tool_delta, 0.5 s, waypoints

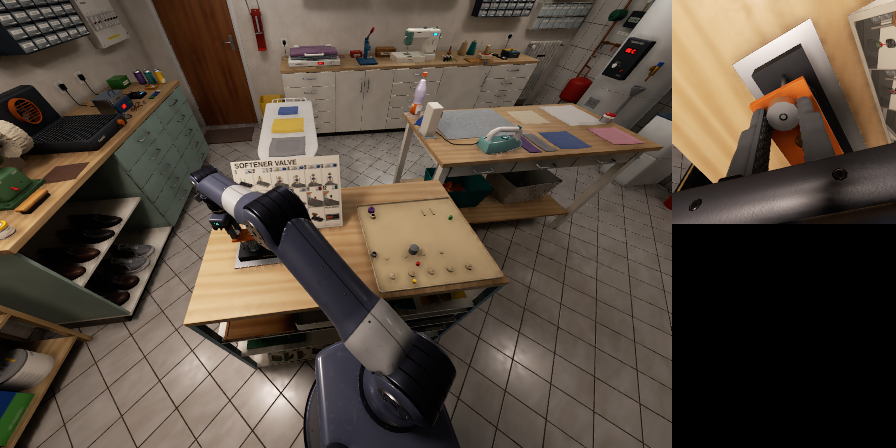R -350 609 496, 1 100 -1, 6 1 100, 25. Base. Head -8 49. Camera 754, 0 75 66, 100 0 0

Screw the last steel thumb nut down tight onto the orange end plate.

R502501501500501633490 B500500500 E499500
